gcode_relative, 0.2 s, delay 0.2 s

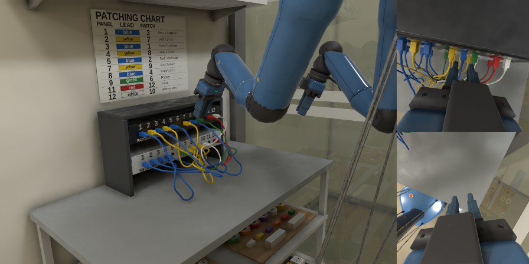R 387 -342 219, 39 8 -92, 57 -81 17, 24. L 623 -49 232, 49 0 -87, 0 -100 0, 24. Base. Camera -140 761 437, 67 -70 -24, -73 -69 -4

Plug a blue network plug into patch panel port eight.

T2 G91 G1 X-50.7 Y0.7 Z17.6 A-0.3 B-5.9 C-0.1 S23.6
